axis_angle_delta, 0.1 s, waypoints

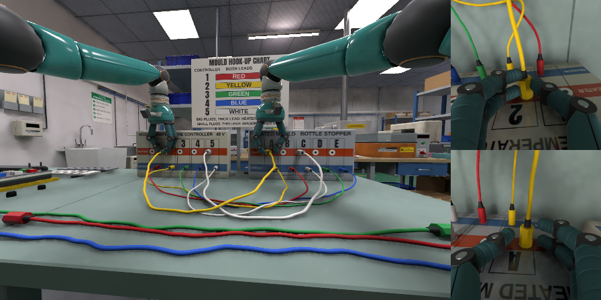R 680 -105 106, 8 0 -100, -10 100 -1, 27, tips 0 -22 146, 12 22 146, -12 21 147. L 686 255 104, 10 0 -100, 17 98 2, 9, tips 0 13 144, 12 -12 146, -12 -13 146. Base. Camera 183 6 127, 100 6 -5, 6 -100 0

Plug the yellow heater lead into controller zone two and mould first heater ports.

right position: 0.0 0.0 0.0; rotation: -0.03 -0.48 0.87 0.8; gripper: 2.7; thumb: 0.0 0.0 0.0; index: 0.0 0.0 0.0; middle: 0.0 0.1 0.1
left position: 0.3 -0.1 0.0; rotation: -0.11 -0.08 0.99 0.6; gripper: 0.0; thumb: 0.0 -2.1 -1.0; index: 0.0 1.7 -0.7; middle: 0.0 1.7 -0.8
base: 0.0 0.0 0.0
